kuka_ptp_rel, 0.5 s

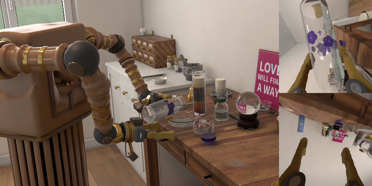R joints 98 -2 28 109 -34 71 -29, 455 78 129, 63 76 -17, -77 64 0, 100. L joints 142 99 -18 101 -138 56 103, 351 380 111, 77 -63 3, 0 -4 -100, 73. Torso joints 430. Camera 950 -1051 591, -44 86 -26, 90 43 -8

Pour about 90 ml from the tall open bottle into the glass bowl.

R: GRIP(100.0)
L: PTP_REL {A1 0.09, A2 -0.19, A3 -0.13, A4 -0.14, A5 0.29, A6 0.30, A7 0.80}
L: GRIP(63.3)
